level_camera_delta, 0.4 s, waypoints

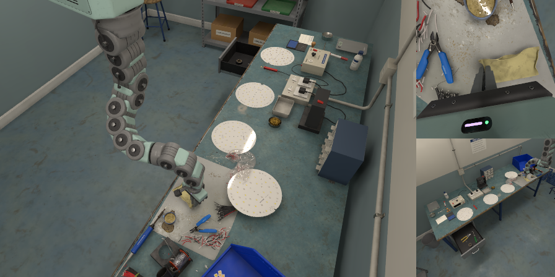R -65 1163 608, -4 100 3, -71 -5 71, 3. Base. Camera 1939, 0 76 65, 100 0 0

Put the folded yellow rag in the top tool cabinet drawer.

R492476507501500500497 B500500500
